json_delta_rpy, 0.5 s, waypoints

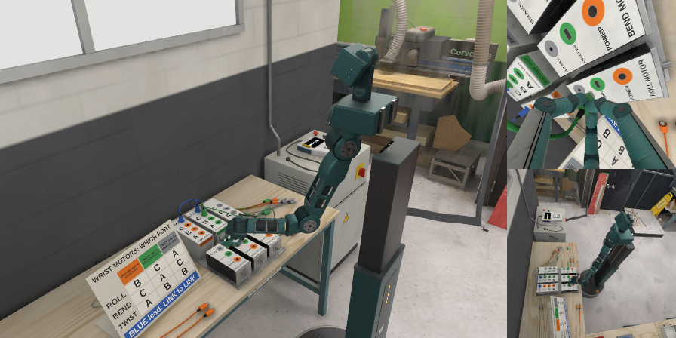R 461 222 149, 42 -2 -91, -42 88 -21, 11, tips 0 -18 152, -2 -1 147, -18 11 152. Base. Camera -476 1187 1252, 56 -68 -48, -78 -63 -2

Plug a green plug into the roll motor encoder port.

{"arm": {"position": {"x": 0.6, "y": -0.8, "z": -22.2}, "grip": 0.00, "thumb": {"thumb_x": 0.0, "thumb_y": 15.3, "thumb_z": -7.3}, "index": {"index_x": -10.3, "index_y": -5.6, "index_z": -7.8}, "middle": {"middle_x": 18.2, "middle_y": -11.1, "middle_z": -9.5}}, "base": {"forward": -0.3, "left": 0.0, "turn_left": 0.0}}
